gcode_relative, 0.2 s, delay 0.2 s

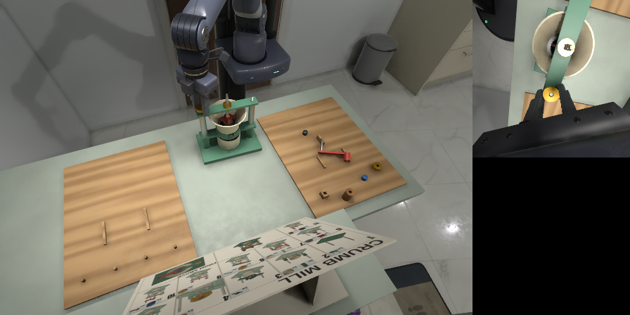R 482 -344 1046, 0 0 -100, 88 48 0, 29. Base. Camera 1036 -458 1582, -53 22 -82, 37 93 0

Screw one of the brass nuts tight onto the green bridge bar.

G91 G1 X0.0 Y0.0 Z0.0 A0.0 B0.0 C-19.9 S24.8
